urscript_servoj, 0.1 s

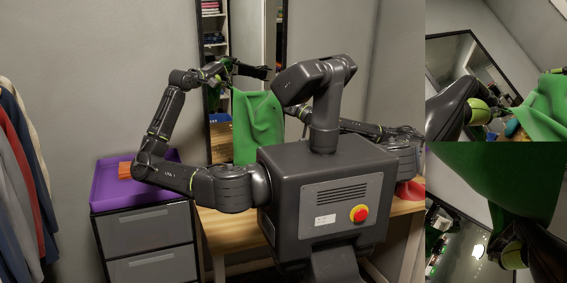R joints 70 50 -65 127 -17 -39 4, 545 -98 1230, 97 -9 23, 3 97 26, 0, tips 14 39 125, 21 48 125, 3 49 125, -13 47 122, -27 49 110. L joints 78 39 -31 101 83 -58 3, 533 98 1302, 46 -57 -68, -42 53 -73, 0, tips 12 -46 124, 21 -51 126, 1 -50 126, -12 -47 122, -28 -49 110. Torso joints 408. Base. Camera -603 381 1580, 90 -17 -40, -21 -98 -6
servoj([1.2209, 0.8763, -1.1303, 2.2171, -0.3006, -0.6779, 0.0706]) # right
rq_move(255) # right
set_thumb([0.014, 0.039, 0.125]) # right
set_index([0.021, 0.048, 0.125]) # right
set_middle([0.003, 0.049, 0.125]) # right
set_ring([-0.013, 0.047, 0.122]) # right
set_little([-0.027, 0.049, 0.110]) # right
servoj([1.3542, 0.6863, -0.5346, 1.7637, 1.4550, -1.0121, 0.0494]) # left
rq_move(255) # left
set_thumb([0.012, -0.046, 0.124]) # left
set_index([0.021, -0.051, 0.126]) # left
set_middle([0.001, -0.050, 0.126]) # left
set_ring([-0.012, -0.047, 0.122]) # left
set_little([-0.028, -0.049, 0.110]) # left
set_torso([0.408])
set_base([0.000, 0.000, 0.0000])

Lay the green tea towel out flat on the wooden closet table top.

servoj([1.2337, 0.8759, -1.1024, 2.2228, -0.1891, -0.6931, 0.1301]) # right
set_thumb([0.017, 0.061, 0.117]) # right
set_index([0.020, 0.038, 0.121]) # right
set_middle([0.004, 0.045, 0.123]) # right
servoj([1.3442, 0.7006, -0.5453, 1.7949, 1.3962, -1.0005, 0.1053]) # left
set_thumb([0.020, -0.080, 0.106]) # left
set_index([0.019, -0.030, 0.116]) # left
set_middle([0.005, -0.039, 0.119]) # left
set_base([0.000, 0.000, -0.0001])
